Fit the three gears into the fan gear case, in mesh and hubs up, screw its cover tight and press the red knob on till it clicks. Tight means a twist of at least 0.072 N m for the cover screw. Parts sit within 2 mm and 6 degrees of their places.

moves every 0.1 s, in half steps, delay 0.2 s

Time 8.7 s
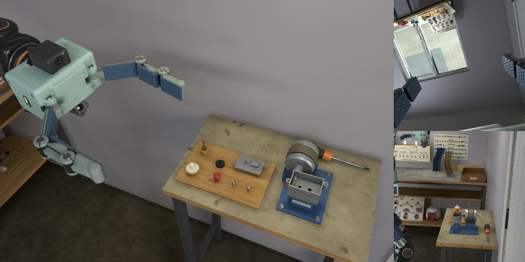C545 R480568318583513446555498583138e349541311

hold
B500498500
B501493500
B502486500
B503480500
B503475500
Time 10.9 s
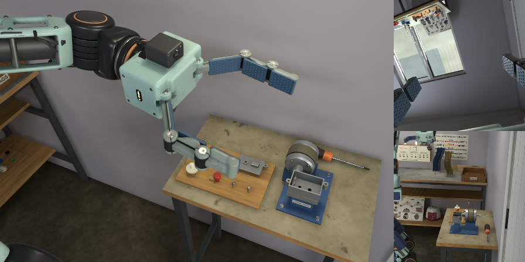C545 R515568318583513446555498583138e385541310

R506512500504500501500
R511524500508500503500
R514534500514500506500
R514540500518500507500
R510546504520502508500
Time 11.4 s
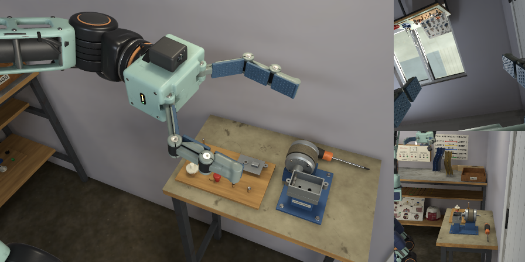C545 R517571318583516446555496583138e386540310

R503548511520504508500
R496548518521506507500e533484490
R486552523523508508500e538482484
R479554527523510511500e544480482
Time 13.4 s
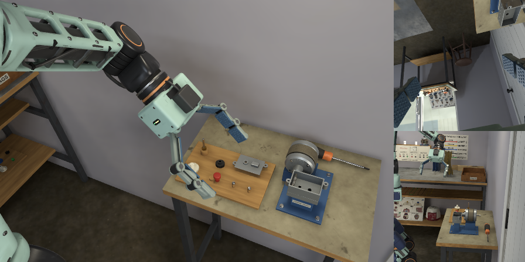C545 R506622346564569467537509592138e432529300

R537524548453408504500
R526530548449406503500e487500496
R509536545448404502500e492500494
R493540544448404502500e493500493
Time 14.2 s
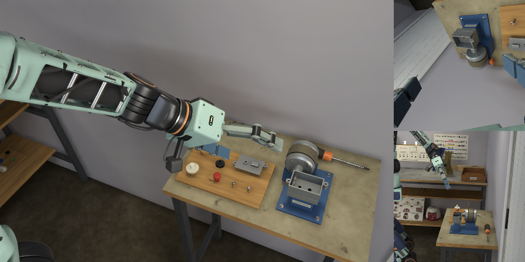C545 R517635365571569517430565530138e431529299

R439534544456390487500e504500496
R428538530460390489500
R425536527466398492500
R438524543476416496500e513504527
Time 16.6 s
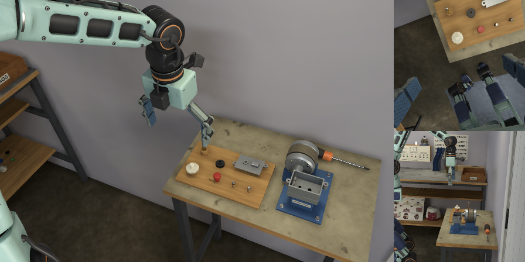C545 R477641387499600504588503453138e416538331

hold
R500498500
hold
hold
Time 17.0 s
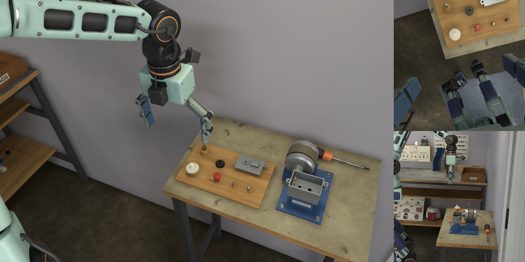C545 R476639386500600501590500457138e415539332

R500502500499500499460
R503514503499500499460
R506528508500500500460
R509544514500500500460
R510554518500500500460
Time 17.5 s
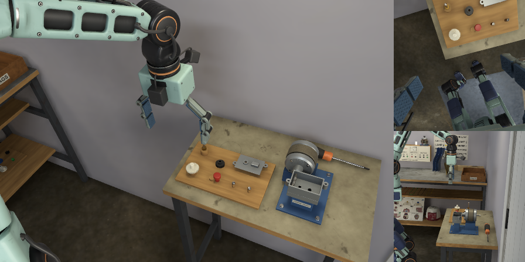C545 R477640386500600500590500457129e414539333

R510562521500500500460
R511566523500500500460
R514568523500500500460e510538552
R514568523500498500474e510538549
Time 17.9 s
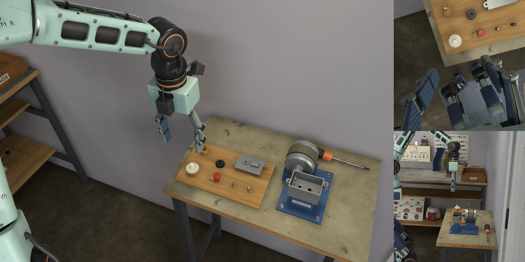C545 R479652390500600499590500456073e416544342

R511560520e511532540
R509550517
R506536511
R503524508
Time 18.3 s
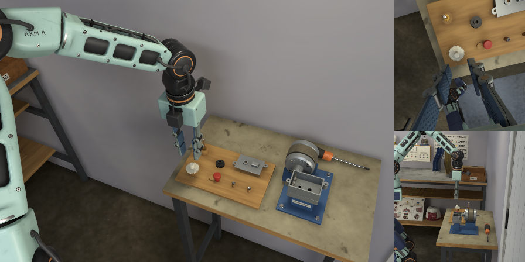C545 R481666395500600499590500457033e419553353

R501510504
hold
R500500500
hold
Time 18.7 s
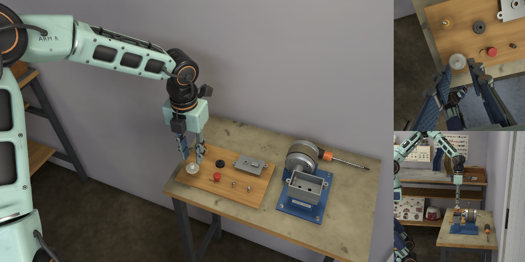C545 R482672397500600499590500457032e420556356

R500502500
R497508500
R493518499500502500500
R494528497
R497532497
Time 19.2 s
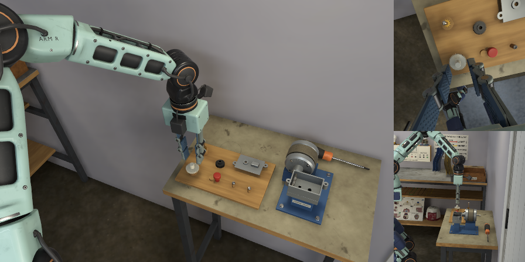C545 R482673397500600499590500457033e420556356

R499528499
R499522501
R500514500
R500508500
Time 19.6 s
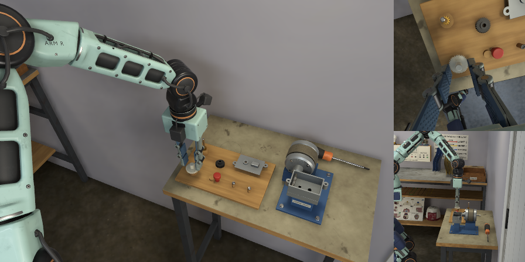C545 R481679397500600499590500456033e421558359

hold
hold
R500500500500500500468
hold
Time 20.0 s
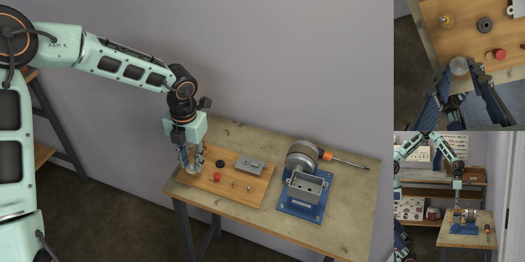C545 R481681397500600499590500456033e421559359

hold
hold
hold
hold
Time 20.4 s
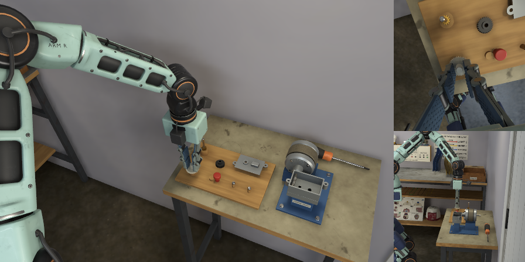C545 R481681397500600499590500456012e421559359

hold
hold
R500496500
R500490500
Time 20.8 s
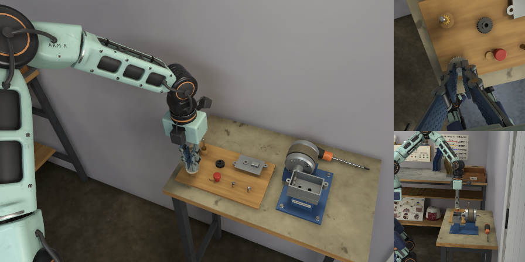C545 R481681397500600499590500456010e421559359

R500480500
R500472500e490490490
R503456497e489484483
R508442497500500500500e493476476
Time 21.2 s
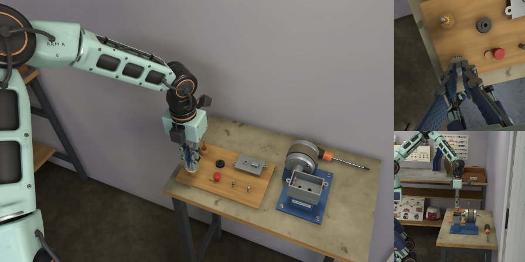C545 R481679397500600499590500456010e421558358

R524426490e503472472
R542420483e513472473
R568428472e531480480
R588444463e547490490
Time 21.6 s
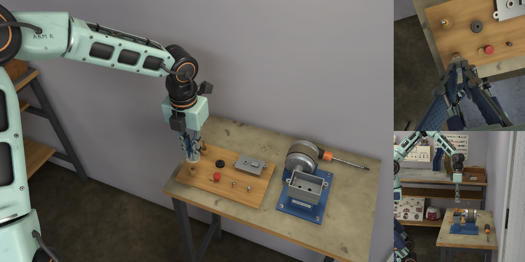C545 R483667396500600500590499456010e420553353

R603462456e559500500
R606478453e564508507
R610492452
R609500453
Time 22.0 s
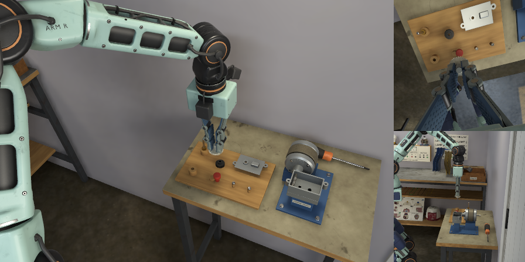C545 R501654388500600500590500456010e429551351

R610500454
R610500454500500497500e578530507
R610500452e579536503
R606502453e581536496
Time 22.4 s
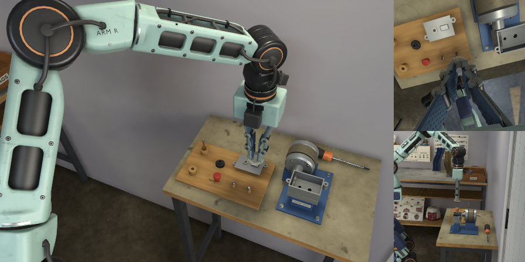C545 R525652379499600500590501456010e447555353

R590506460
R571514469
R544520482
R523522491
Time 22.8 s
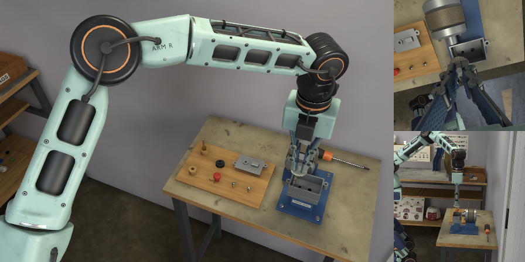C545 R548653369499600500590500456010e464563352

R508514497
hold
hold
hold
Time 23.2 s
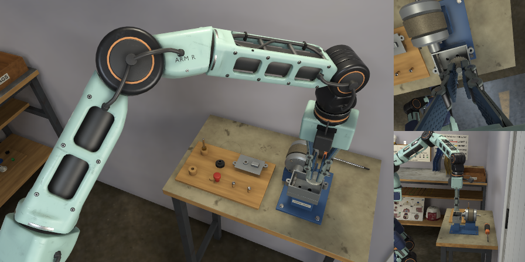C545 R554657366500600500590500456010e470566352

hold
R500504503
R499508504
R499510504
R499510504
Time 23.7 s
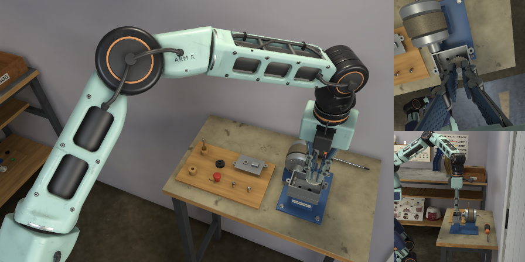C545 R554657367500600500590500456010e470567352

R499512504
R500512503
R500510500
R500510500
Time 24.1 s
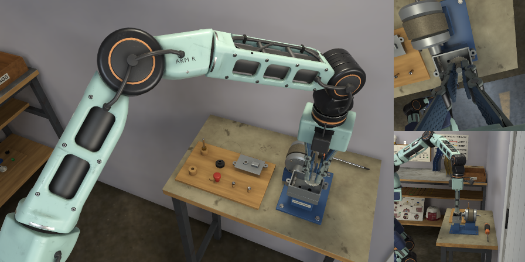C545 R554660367500600500590499456010e470567353

R500512500
R500512500
R500510500
R500510500
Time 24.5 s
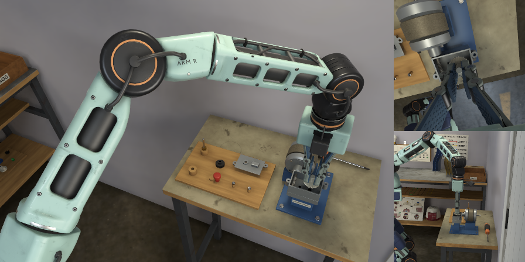C545 R554662368500600500590500456010e471568353

R500512500
R500512500
R500512500
R500510500
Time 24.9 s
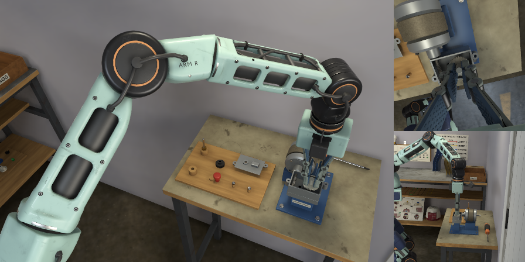C545 R554664368500600500590499456010e471569353

R500512500
R500512500
R500512500
R500510500
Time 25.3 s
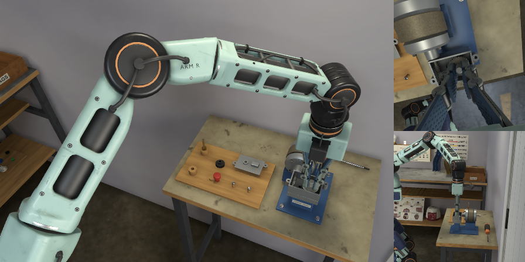C545 R554667367501600500590499456010e471570354

R500508500
hold
R500502500
hold
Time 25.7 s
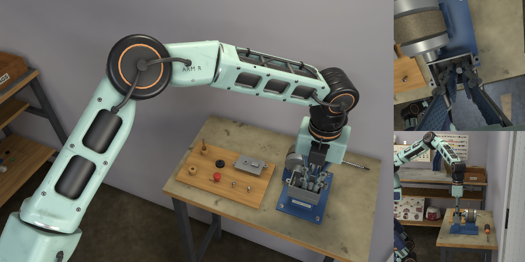C545 R554669368500600500590499456010e472571354

hold
R500500500500500500514
R500500500500500500506
R500498500
hold
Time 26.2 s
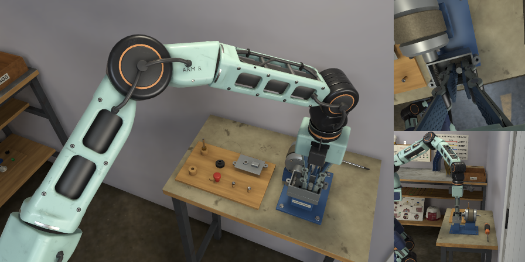C545 R554669368501600500590499456012e472571354

hold
hold
hold
R500490500
R500480500e496498501
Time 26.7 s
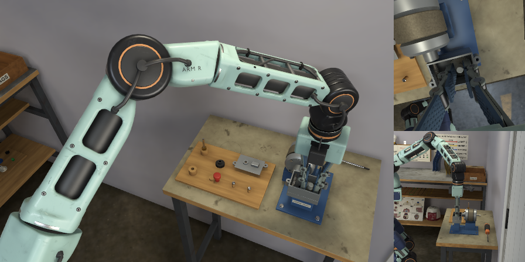C545 R554669368500600500590500456016e472571354

R500466500
R496458504499500501508
R482450516
R462452530500500500500
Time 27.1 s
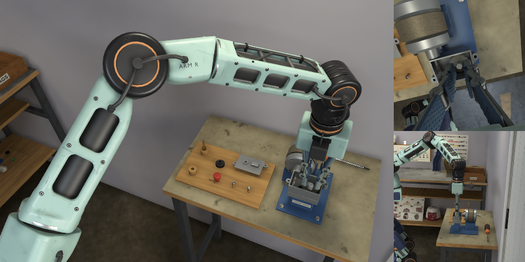C545 R554664368501600500590499456017e471570354

R435464548
R414480564e428474519
R403492572e422480521
R403500572e428484519
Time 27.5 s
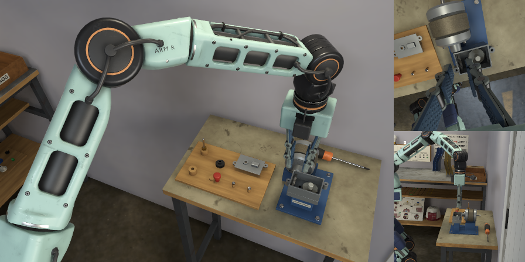C545 R543655375501600500590499456025e463564354

R404504571e432488514
R403504572e435492511
R403504572e438496511
R405506572501500501500e442500510
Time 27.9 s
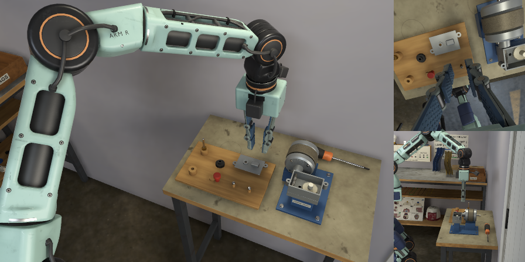C545 R522655391501600499590499456025e446560358

R403512572e443504511
R405520570e448510513
R422530558e460516514
R441540545e472520517
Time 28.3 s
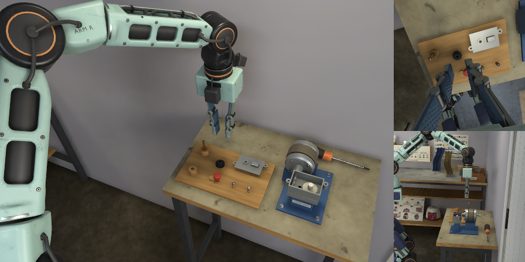C545 R501657406501600499590499456025e433559360

R465540527
R483534511
R494520503
R500506500501500501500
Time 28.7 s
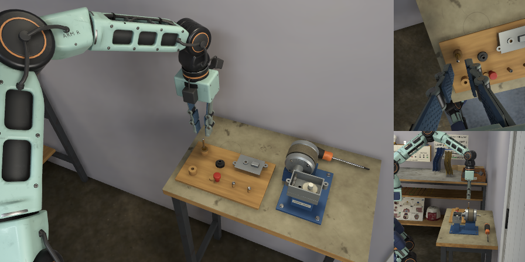C545 R490665414501600499590499456025e426563363

hold
hold
R501510501
R501522501
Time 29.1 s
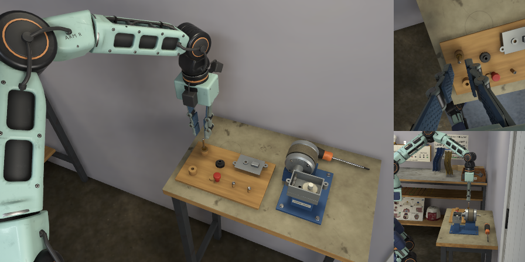C545 R490666414500600499590500456025e426564364

R501534501
R500540500
R501534499
R501524499
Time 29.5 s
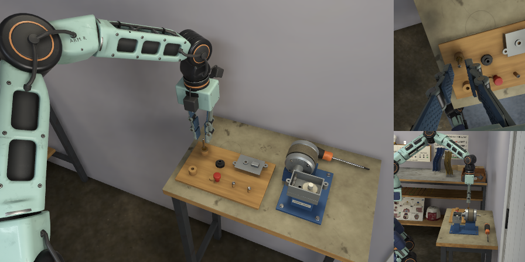C545 R490672415500600499590500456025e427566365

R500516500
R500510500
R499504499
hold
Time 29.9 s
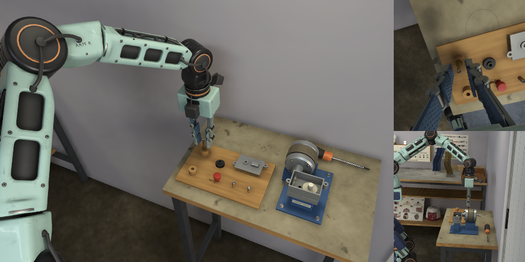C545 R490677415500600499590500456025e427568367

R500500500
R501500501500500500476
hold
hold
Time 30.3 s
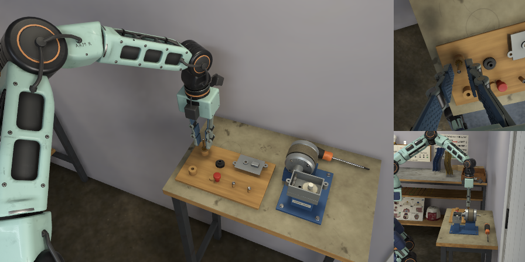C545 R490677414500600500590500456025e427568367

hold
hold
hold
hold
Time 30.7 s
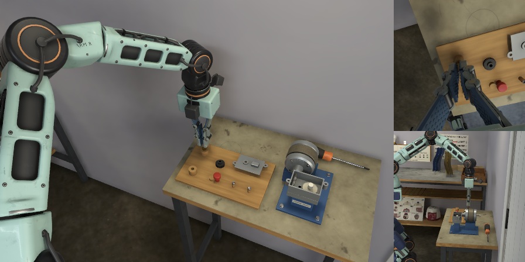C545 R490677415500600499590500456005e428568367

hold
R500498500
R500494500
R500490500
R500486500
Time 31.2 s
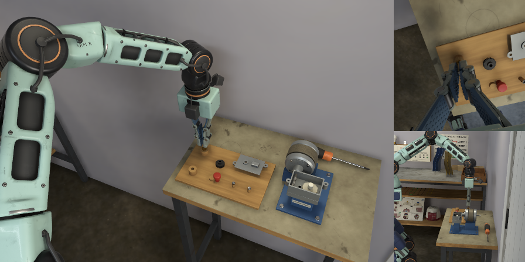C545 R490677415500600499590500456004e428568367

R500480500e492496497
R500474500
R501460499
R506442494
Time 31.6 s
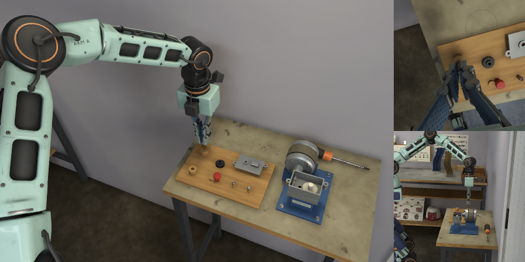C545 R490674415500600500590500456004e427567366

R517424486
R532418476
R555424459
R573438443e535480479
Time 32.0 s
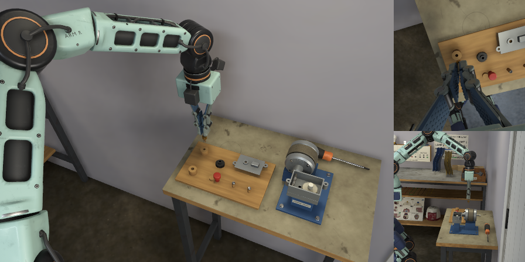C545 R492662413500600500590500456004e427562362

R585458435e542488486
R592476430
R595490430499500499500
R595496428
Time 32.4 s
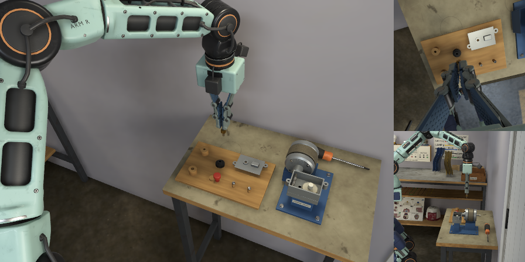C545 R506648402500600500590500456004e434557357

R593500426
R592500428e561514493
R593502429
R590508432499500499500
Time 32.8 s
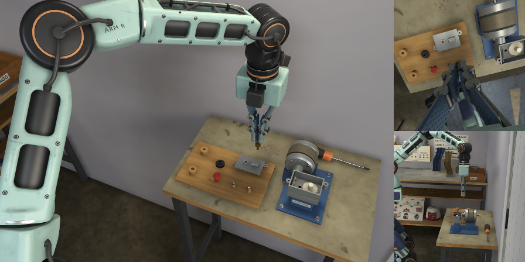C545 R527647387500600500590500456004e448557355

R571526446
R548542463
R523540483
R508530494
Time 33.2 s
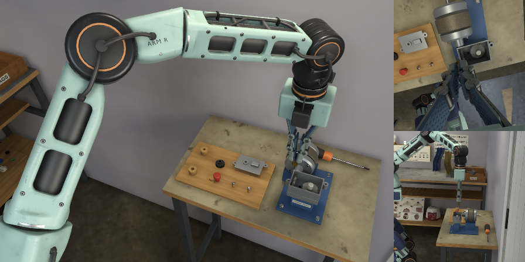C545 R546649373499600499590500456004e463562353

R501516499
hold
hold
hold
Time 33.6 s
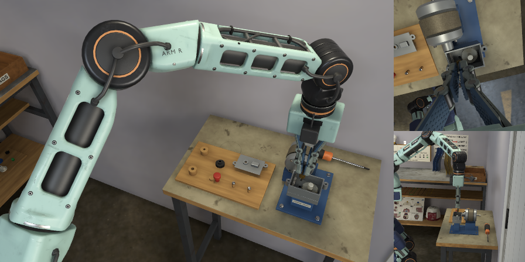C545 R549656370500600499590500456004e466564353

hold
R500502500
R500506500
R500510500
R500510500
R500510500
